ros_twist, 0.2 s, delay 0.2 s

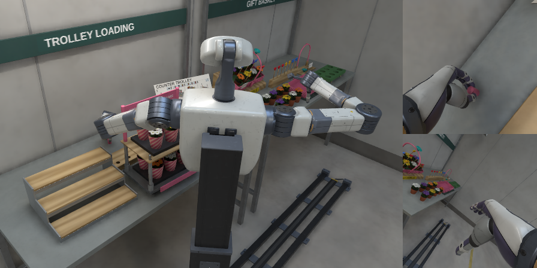R 579 -480 425, 37 -21 -91, 78 -45 43, 96, tips 15 -12 123, 21 106 124, 4 106 125, -13 107 122, -28 104 102. L 597 608 37, -1 0 -100, -86 -51 1, 14, tips 15 -34 124, 23 -62 125, 7 -63 125, -10 -40 60, -21 -39 54. Base. Camera -1023 61 1132, 85 1 -53, 4 -100 6

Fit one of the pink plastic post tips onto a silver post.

right_twist: {linear: {x: 0.000, y: 0.000, z: 0.000}, angular: {x: 0.00, y: 0.00, z: 0.00}}
right_gripper: {position: 0.096}
right_thumb: {thumb_x: 0.000, thumb_y: 0.000, thumb_z: 0.000}
right_index: {index_x: 0.000, index_y: 0.000, index_z: 0.000}
right_middle: {middle_x: 0.000, middle_y: 0.000, middle_z: 0.000}
right_ring: {ring_x: 0.000, ring_y: 0.000, ring_z: 0.000}
right_little: {little_x: 0.000, little_y: 0.000, little_z: 0.000}
left_twist: {linear: {x: 0.012, y: -0.028, z: 0.231}, angular: {x: 0.00, y: 0.00, z: 0.00}}
left_gripper: {position: 0.000}
left_thumb: {thumb_x: 0.000, thumb_y: 0.000, thumb_z: 0.000}
left_index: {index_x: 0.000, index_y: 0.000, index_z: 0.000}
left_middle: {middle_x: 0.000, middle_y: 0.000, middle_z: 0.000}
left_ring: {ring_x: 0.001, ring_y: -0.004, ring_z: -0.007}
left_little: {little_x: -0.001, little_y: -0.005, little_z: -0.005}
cmd_vel: {linear: {x: 0.000, y: 0.000}, angular: {z: 0.00}}
